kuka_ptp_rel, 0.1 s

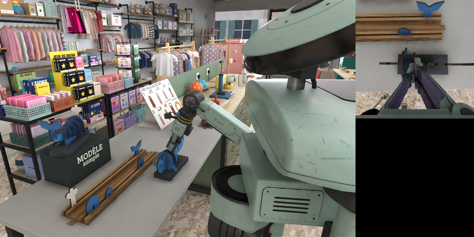R joints 119 83 -61 102 -91 95 -2, 457 -499 128, 40 -13 -91, -30 -95 1, 0. Torso joints 621. Base. Camera 305 430 586, 12 -94 -33, -99 -13 -1

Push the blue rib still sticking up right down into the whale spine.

PTP_REL {A1 -0.13, A2 0.48, A3 0.42, A4 -0.27, A5 0.43, A6 0.30, A7 0.06}
